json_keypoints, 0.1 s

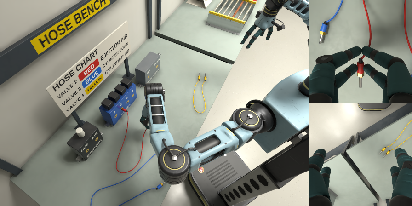R 404 -177 315, 0 0 -100, 0 100 0, 112, tips 19 -66 131, 19 66 131, -19 66 131, -19 -66 131. L 341 447 96, -11 12 -99, 75 66 0, 0, tips 19 9 128, 19 -6 127, -19 -12 129, -19 13 129. Base. Camera -44 647 913, 49 -28 -82, -48 -87 1
{"right": {"points": [404.7, -177.2, 434.9, 404.4, -243.0, 314.9, 404.5, -111.3, 314.9], "thumb": [18.6, -65.8, 131.2], "index": [18.6, 65.7, 131.2], "middle": [-18.6, 65.7, 131.2], "ring": [-18.6, -65.7, 131.2]}, "left": {"points": [353.8, 432.6, 214.5, 348.6, 453.5, 96.1, 333.7, 440.2, 96.1], "thumb": [18.6, 9.1, 128.3], "index": [18.6, -6.1, 126.9], "middle": [-18.6, -12.1, 129.2], "ring": [-18.6, 12.8, 129.2]}, "base": [0.0, 0.0, 0.000]}

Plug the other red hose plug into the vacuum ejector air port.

{"right": {"points": [404.5, -176.7, 435.0, 404.4, -242.5, 315.0, 404.4, -110.8, 315.0]}, "left": {"points": [349.5, 483.7, 212.7, 338.2, 502.0, 94.2, 327.9, 484.8, 94.2], "thumb": [18.6, 8.2, 127.7], "index": [18.6, -6.3, 126.9], "middle": [-18.6, -3.8, 126.0], "ring": [-18.6, 4.9, 126.0]}}
